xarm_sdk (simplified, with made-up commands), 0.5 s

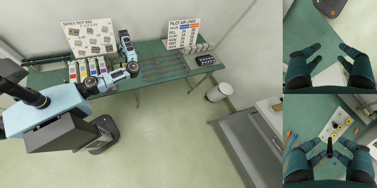R 341 -602 186, 0 0 -100, 93 37 0, 42, tips 19 -30 131, 19 29 131, -19 14 128, -19 -15 129. L 339 195 165, 0 0 -100, -53 85 0, 43, tips 19 29 131, 19 -30 131, -19 -29 131, -19 29 131. Base. Camera -337 -260 966, 31 -30 -90, -55 -83 9
right.set_servo_cartesian([341.4, -602.1, 185.9, 179.9, 0.0, 111.6])
right.set_gripper_position(321)
right.move_thumb(18.9, -29.6, 131.2)
right.move_index(18.6, 28.7, 131.0)
right.move_middle(-18.6, 13.8, 128.2)
right.move_ring(-18.6, -14.7, 128.5)
left.set_servo_cartesian([339.1, 194.7, 165.1, 179.8, -0.2, -148.2])
left.set_gripper_position(326)
left.move_thumb(18.6, 29.5, 131.1)
left.move_index(18.6, -29.6, 131.2)
left.move_middle(-18.6, -28.9, 131.3)
left.move_ring(-18.6, 28.7, 131.0)
base.move(0.0, 0.0, 0.0)

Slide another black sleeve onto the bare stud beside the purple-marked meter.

right.set_servo_cartesian([371.5, -549.5, 229.2, 179.9, 0.0, 167.3])
right.set_gripper_position(316)
right.move_thumb(18.9, -29.2, 131.2)
right.move_index(18.6, 28.4, 131.0)
right.move_middle(-18.6, -1.3, 121.4)
right.move_ring(-18.6, 0.7, 121.7)
left.set_servo_cartesian([339.0, 194.6, 165.2, 179.9, -0.2, -148.2])
left.set_gripper_position(324)
left.move_thumb(18.6, 29.8, 131.1)
left.move_index(18.6, -29.8, 131.2)
left.move_middle(-18.6, -29.0, 131.3)
left.move_ring(-18.6, 28.6, 131.0)
base.move(0.0, 0.1, 0.0)
